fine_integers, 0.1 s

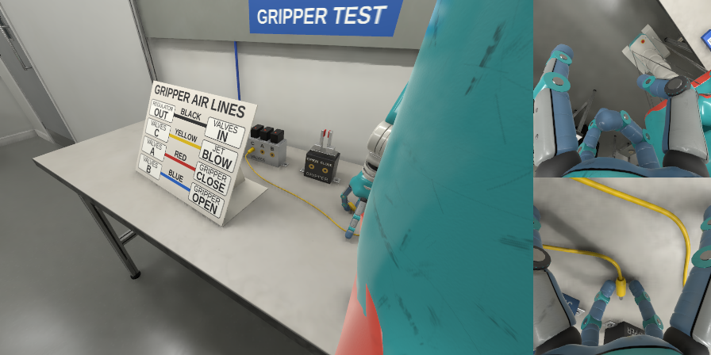R 148 -549 13, 11 -9 -99, 99 5 10, 103, tips 0 -95 109, 95 0 109, 0 22 125, -21 0 125. L 415 47 605, 0 0 -100, 0 -100 0, 50, tips 0 32 123, 73 0 123, 0 -32 123, 17 0 79. Base. Head -57 35. Camera 123 -73 412, 44 -69 -58, -84 -54 0
14784,-54920,1261,20721,21686,66,10288,0,-9471,10873,9496,0,10907,0,2158,12539,-2091,0,12519,41460,4744,60526,31413,-38,-31,4987,0,3164,12307,7281,0,12308,0,-3163,12332,1713,0,7943,0,0,0,-9988,6179

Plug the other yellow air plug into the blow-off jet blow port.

14619,-54921,1032,20784,21680,50,8728,0,-9548,10811,9502,0,10966,0,1640,12586,-1497,0,12569,41454,4691,60532,31417,-36,-30,4943,0,3183,12300,7281,0,12307,0,-3132,12325,1700,0,7945,-4,-1,0,-9983,6179
